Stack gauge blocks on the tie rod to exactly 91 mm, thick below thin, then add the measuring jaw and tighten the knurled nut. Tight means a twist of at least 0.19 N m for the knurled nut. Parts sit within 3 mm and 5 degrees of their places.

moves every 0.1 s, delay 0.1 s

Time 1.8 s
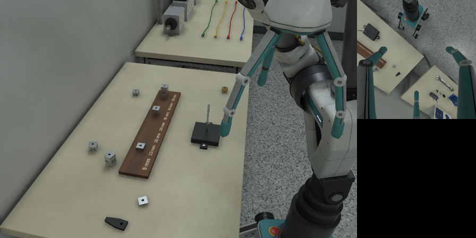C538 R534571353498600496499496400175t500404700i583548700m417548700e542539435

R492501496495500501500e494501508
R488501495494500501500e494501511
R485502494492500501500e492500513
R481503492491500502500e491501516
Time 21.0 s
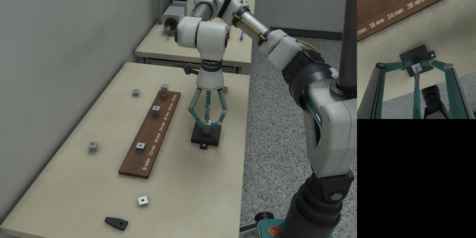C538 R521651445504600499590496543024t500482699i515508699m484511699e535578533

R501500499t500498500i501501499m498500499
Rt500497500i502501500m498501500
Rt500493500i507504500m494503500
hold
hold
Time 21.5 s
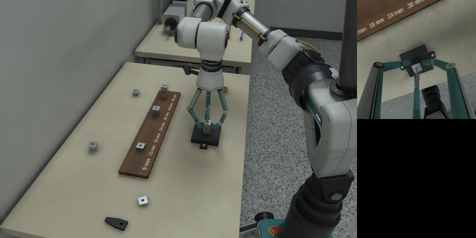C538 R521651445505600499590496543038t500474699i521512699m479513699e535578533

Ri502501500m498500500
R501493499
R501483499
R500468499500498500500
R500453499500496500500e509484499
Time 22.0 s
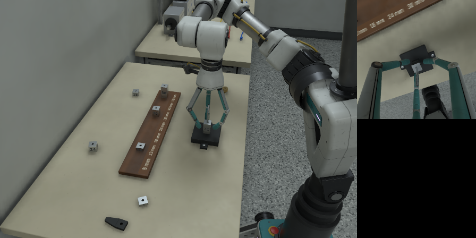C538 R521650445505600499590496543043t500472699i524514699m476514699e535577533

R496442498500494500500e508480495
R491436498500492500500e507478493
R477446495500491500500
R459467491501491500500
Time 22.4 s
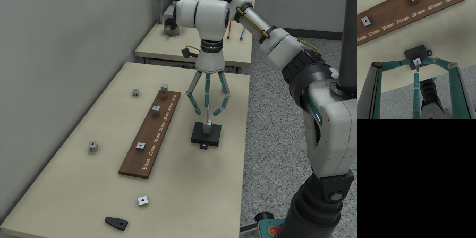C538 R520634445505600499588496547043t500472699i524514699m476514699e538571532

R443490488501490500500
R432506486501490501500e473507476
R429514486500490501500e472510474
R430517486500490501500
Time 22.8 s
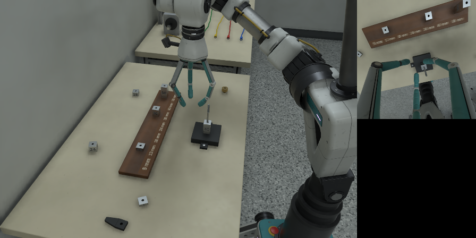C538 R505627443505600500583496556043t500472699i524514699m476514699e532570525

R430519486500490501500
R430520486500489501500
R430520486500490502500
R430520487500490502500
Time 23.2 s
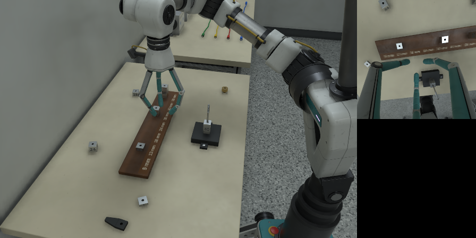C538 R483633439506600500576495565043t500472699i524514699m476514699e523573516

R429520487500491502500e473515461
R430520486500491502500e473514456
R429519486501492502500e474514450
R429518485500493502500e474517445
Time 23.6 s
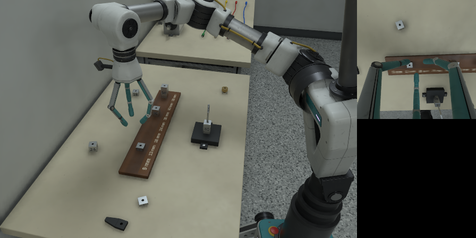C538 R463639436505600501570496572043t500472699i524514699m476514699e514578504

R431518487500495502500
R437520488
R450521490
R467523493
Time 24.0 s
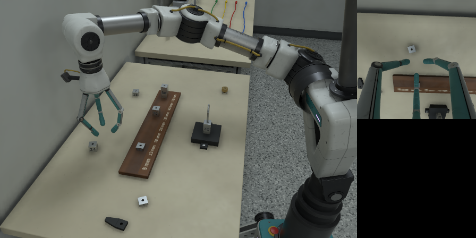C538 R439646431505600501564496577043t500472699i524514699m476514699e507583487

R482520496
hold
R498506499
hold
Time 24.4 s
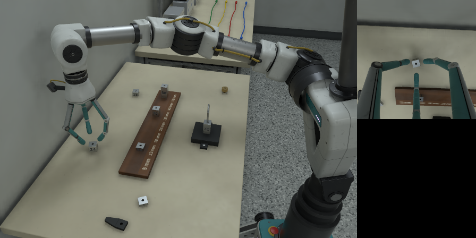C538 R430652430504600501564496577043t500472699i524514699m476514699e504588478

hold
hold
hold
R504506498501499500500
R506513498
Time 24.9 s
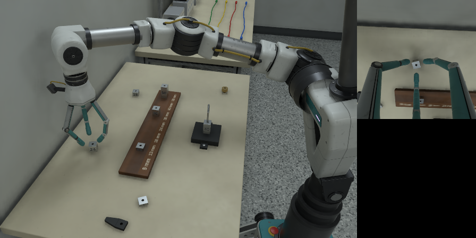C538 R430653430504600501564497577043t500472699i524514699m476514699e504588479

R506518498
R504518499
R502513499
hold
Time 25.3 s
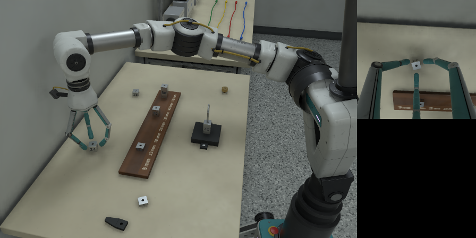C538 R431657430504600502563496577043t500472699i524514699m476514699e504590480

hold
hold
hold
Rt500502500i498499500m502499500
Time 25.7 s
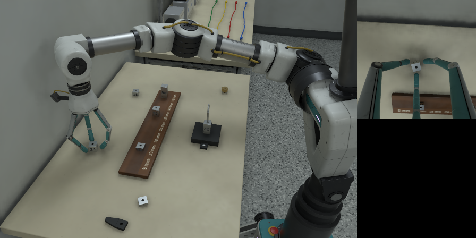C538 R431660430504600502563496577043t500472699i524514699m476514699e503591481

Rt500504500i496498500m504498500
Ri496498500m504498500
Rt500504500i496498500m504498500
Rt500504500i496498500m504498500
Rt500499500i496498500m504498500
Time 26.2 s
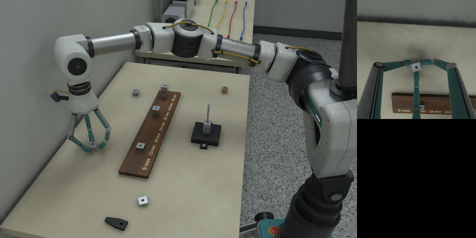C538 R431660430504600502563496577034t500476699i520512699m480512699e503591481

Ri496498500m504498500
Ri496497500m504497500
Ri501500500m504497500
Ri501501500m505497500
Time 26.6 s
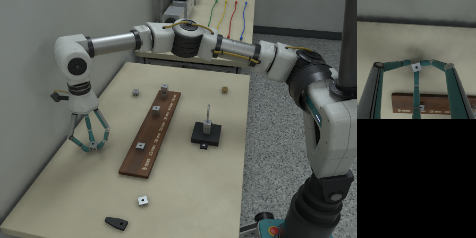C538 R431660430504600502563496577027t500476699i515509700m485509700e503591481

Rt500503499i495497498m505498498
Rt500508498i488493496m508495496
Rt500504499i493496498m504498498
Rt500505499i494496498m504498498
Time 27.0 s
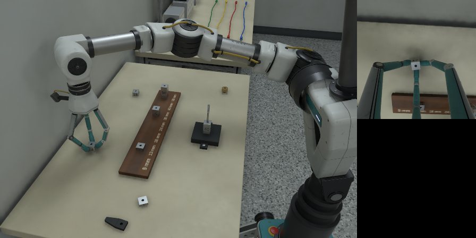C538 R431660430504600502563496577021t500477699i514508699m489506698e503591481

Rt500506499i493495498m505498498
Ri492494498m506498498
Ri492494497
hold
Ri492493497
R502497499t500506498m506497498
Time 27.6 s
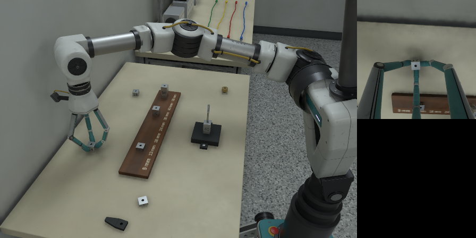C538 R431660430504600502563496577021t500478699i513509699m489506698e503591481

R505489499
R509480500t500507498i492492496m507497498
R523473502
R537470506500501500500i491492496
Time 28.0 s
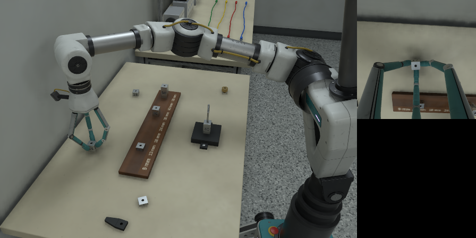C538 R431659430504600502563496577020t500478698i513509699m489506698e504590481

R551470509t500508498i489491496m508496497
R560471512500502499500t500509498i488491495m509496497
R565473512500502499500e522482549
R567475512500502499500i489490495e523483546
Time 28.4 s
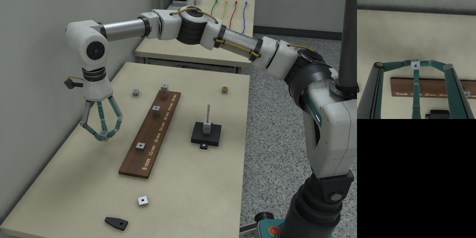C538 R444649432503600502564496577020t500478698i513508699m490505698e508584493

R568475510500502499500e523484541
R568474509500503499500e524485538
R567474509
R567474509500503499500
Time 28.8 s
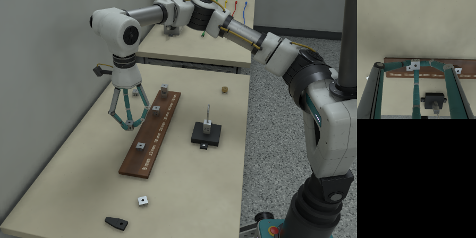C538 R464642436503600502566497575019t500478699i513508699m490505698e516578507

R567475510
R569477511500502498500
R569477512500502498500
R569477511500502499500e527490528
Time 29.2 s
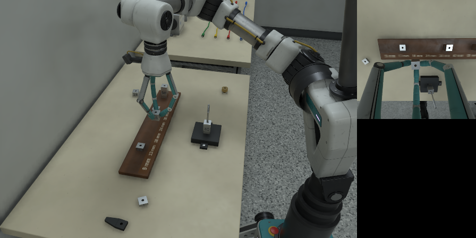C538 R485634439503600501568497573019t500478699i513508699m490505698e523574517

R568477511500502499500e527490526
R568476511500502499500e528489524
R564478511500502499500
R557482510
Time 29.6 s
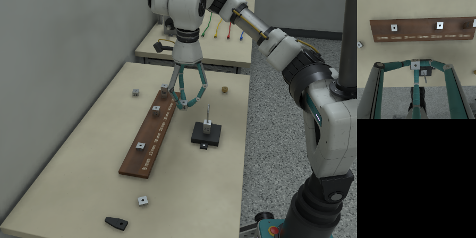C538 R503628442503600501569497572019t500478699i513508699m490505698e532570526

R543492507t500509497i489489495m507497498
R530501504500501499500
R517505501
hold
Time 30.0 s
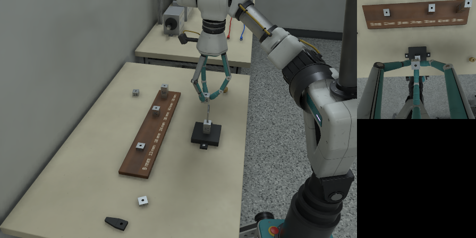C538 R521624445503600501570497571019t500478698i513508699m490505698e538569530

hold
R501499499501500499500
R501499499
hold
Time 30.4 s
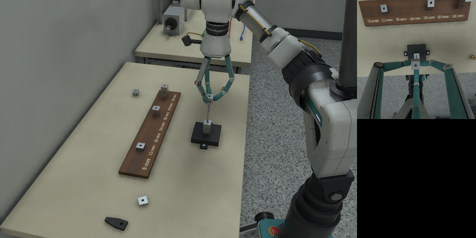C538 R523625446504600501571497571019t500478698i513508699m490505698e538569531

R501499499500500500500
R502499501
R502500502501499500500
R502502502
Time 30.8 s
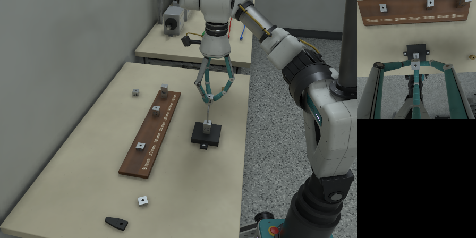C538 R523625446505600501571496571019t500478698i513508699m490505698e538569531

R501504501
R501505500
R501505500
R501505499
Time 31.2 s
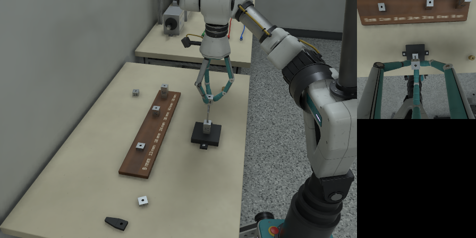C538 R523626447505600502570495571019t500478698i513508699m490505698e538570531

R501505499
R501504499
R501505499i489488495m506496498
R501498499
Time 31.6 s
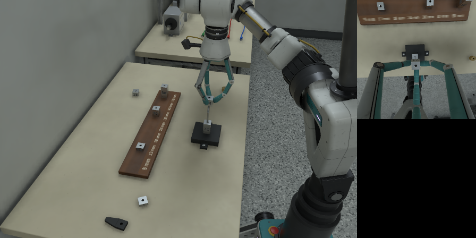C538 R523628447505600502570495571019t500479698i513508699m491505698e538571531

hold
hold
hold
hold
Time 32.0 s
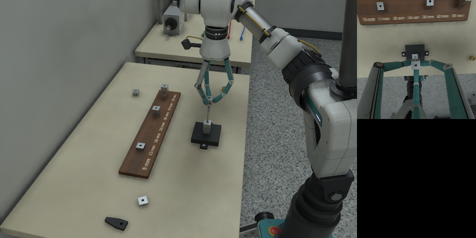C538 R523628447505600502570495571019t500479698i514508699m491505698e537571531

hold
R501498498501499500500i488488494m506498498
R502497496504498500500
R502497495506498500500
R502498494
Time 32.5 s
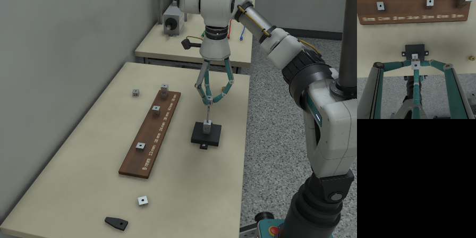C538 R523628447505600503569494572019t500479698i513508699m491505698e537570531

R501500496
R502501498
hold
hold
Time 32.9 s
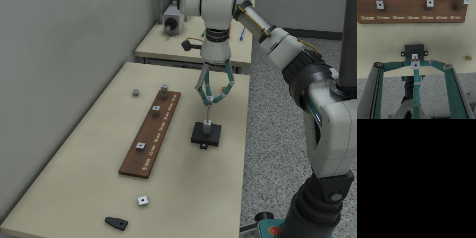C538 R523628446505600507569491572019t500479698i513508699m491505698e535569528

R502499500
R501499500
hold
R500499500
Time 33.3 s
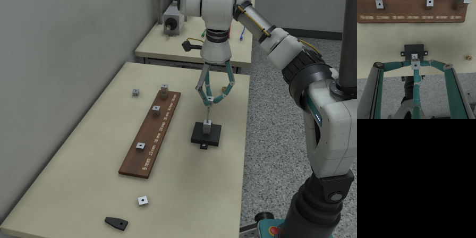C538 R523628446505600507569491572019t500478698i513508699m491505698e535569528

R500499499
R500499498
hold
R501499498
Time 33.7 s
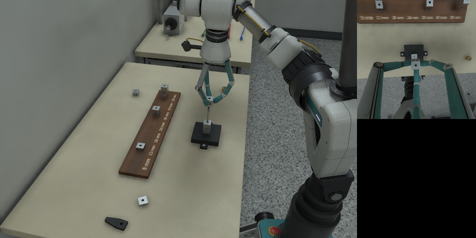C538 R523628447505600507569491572019t500479698i513508699m491505698e535569528

R502501499
R502502500
R501503499
R501502499
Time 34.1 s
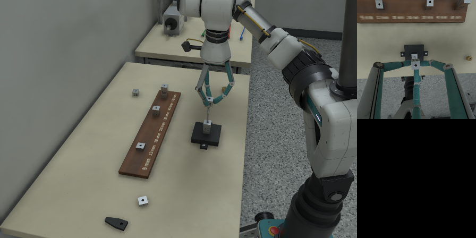C538 R523628446505600507569491572019t500479698i513508699m491505698e535569528

hold
hold
hold
R501508499
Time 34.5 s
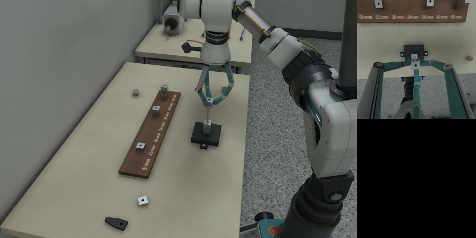C538 R523629447505600507569491572019t500479698i513508699m491505698e535569528

R500517499
R500527499
R500532499e497514506
R501531498
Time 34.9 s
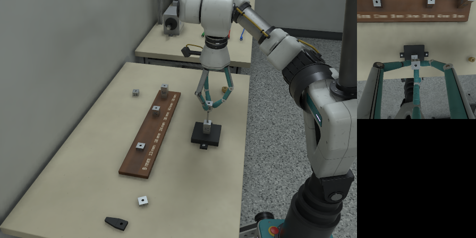C538 R523633447505600508569491572019t500479698i513508699m491505698e534571529

R502527498
R502521498
R501515499
R501509499
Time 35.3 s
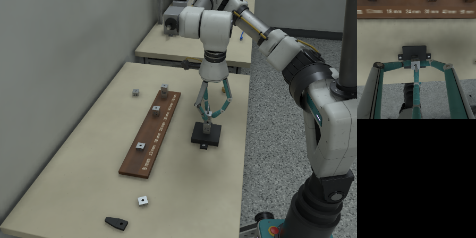C538 R523643446505600508569491572019t500479698i513508699m491505698e533575529

hold
hold
hold
Rt500505499i494493497m503499499
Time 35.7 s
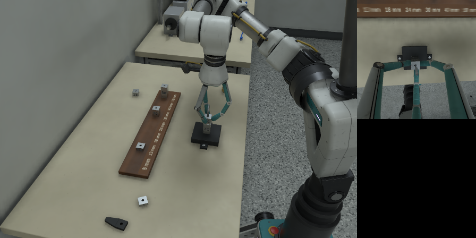C538 R523645446505600507569491572019t500478698i514508699m491505698e532576529

R501500499t500500501i500500501m500500501
Rt500499500i501500500m499501500
Rt500499500i501501500m499501500
Rt500498499i502501499m498501499
Rt500497500i502501500m497501500
Rt500493500i508504500m490506500
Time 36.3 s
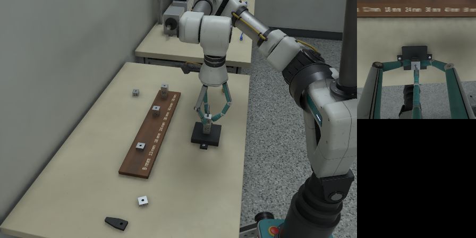C538 R523645446505600507569491572024t500476698i516509699m489506698e532576529

Rt500494501m488507501
Rt500497501i506503501
Rt500501501m496503501
R501494499t500503500
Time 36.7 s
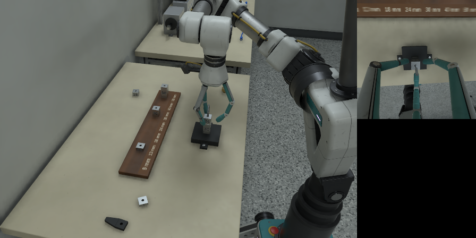C538 R523645446505600507569491572043t500469699i524514699m477513699e532576530

R502484499t500502500
R502470499
R502455498
R496448504e512484503
